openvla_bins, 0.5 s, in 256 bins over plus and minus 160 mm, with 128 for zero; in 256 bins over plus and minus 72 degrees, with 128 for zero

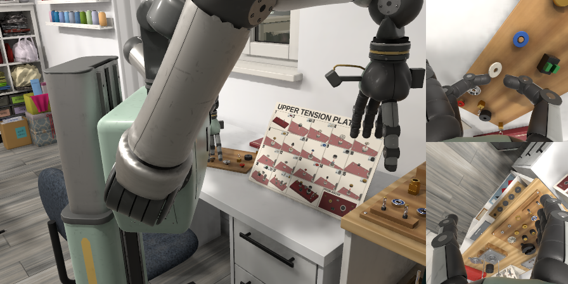R 289 4 674, 4 93 35, 11 -35 93, 126, tips 0 -75 145, 23 74 147, 0 74 147, -23 74 147. L -6 47 1538, 5 96 29, -12 -28 95, 18, tips 0 19 129, 23 -102 130, 0 -17 131, -23 -102 129. Base. Camera 629, -4 -93 -35

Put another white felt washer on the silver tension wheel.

128 128 128 128 128 128 255 128 128 128 128 128 128 128 128 128 128 128 128 128 135 130 128 128 128 36 128 128 128 128 128 128 128 128 128 128 128 128 128 128 128
